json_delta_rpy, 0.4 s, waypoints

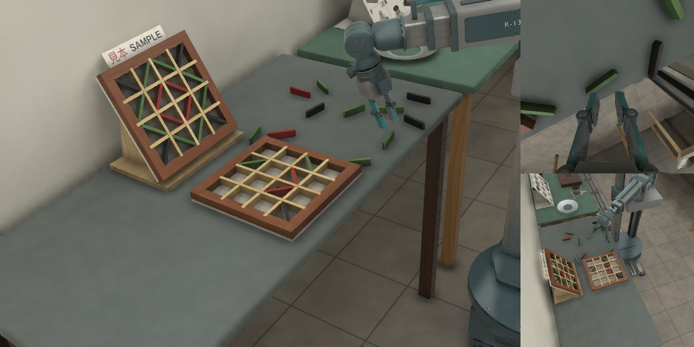R 293 -379 72, -17 25 -95, -90 35 25, 24. Camera 1592 309 910, -63 -54 -56, -61 79 -9

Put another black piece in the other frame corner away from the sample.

{"arm": {"position": {"x": -114.0, "y": 14.9, "z": -14.9}, "rotation": {"roll": 3.0, "pitch": 2.4, "yaw": 4.9}}}
